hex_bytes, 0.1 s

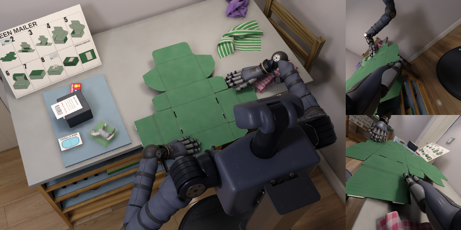R 337 1532 1064, -17 98 -9, -98 -17 -8, 29, tips 56 104 74, 27 143 97, 4 153 102, -18 145 97, -40 123 85. L 29 1546 710, 5 99 14, -88 11 -47, 29, tips 55 -104 74, 27 -141 100, 4 -154 102, -18 -145 97, -40 -123 85. Base. Camera 2307, 0 86 52, 100 0 0

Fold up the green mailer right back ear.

81783E805800800800B1D8008008008008008008008008008008008008008008007F18017F3800800800B48800800800800800800800800800800800800800800800800800800
